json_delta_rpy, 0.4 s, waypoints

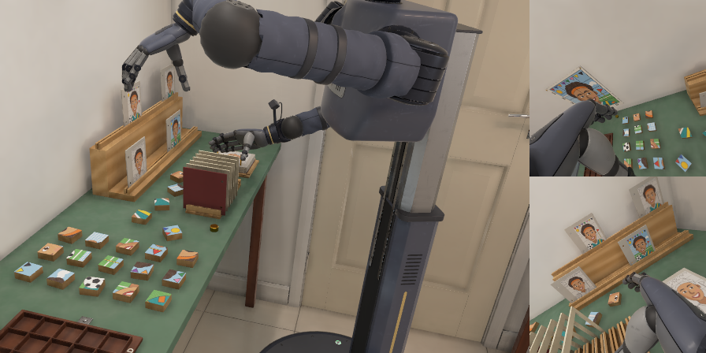R 322 -366 889, 73 52 -44, 56 -83 -6, 96, tips 15 -29 113, 21 122 114, 4 122 115, -13 123 111, -29 119 91. L 508 -30 1182, 0 0 -100, -100 0 0, 96, tips 15 12 123, 21 -106 124, 4 -106 125, -13 -107 122, -28 -104 102. Base. Camera 466 1025 1470, -17 -89 -42, -98 15 8

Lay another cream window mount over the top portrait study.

{"right": {"position": {"x": 11.2, "y": 33.6, "z": -9.4}, "rotation": {"roll": 2.3, "pitch": -6.5, "yaw": 23.8}, "little": {"little_x": 0.2, "little_y": 0.1, "little_z": -0.2}}, "left": {"position": {"x": 0.1, "y": 0.2, "z": -0.1}}}
